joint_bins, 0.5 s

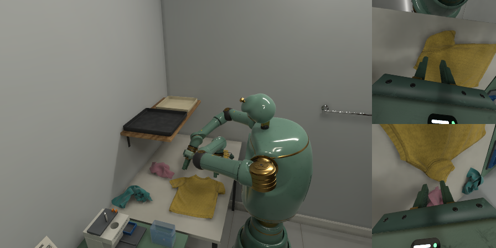R joints 91 46 -108 96 -100 40 -135, 542 -151 77, 26 49 -83, 7 85 52, 30. L joints 89 -18 -104 83 118 -107 128, 324 -126 88, 1 17 -99, 15 97 17, 30. Torso joints 309. Base. Camera 116 1042 1010, 29 -85 -43, -95 -31 -3

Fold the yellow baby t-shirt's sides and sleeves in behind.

141 131 126 153 75 145 225 79 138 156 139 164 129 112 91 80 127 128 128 128
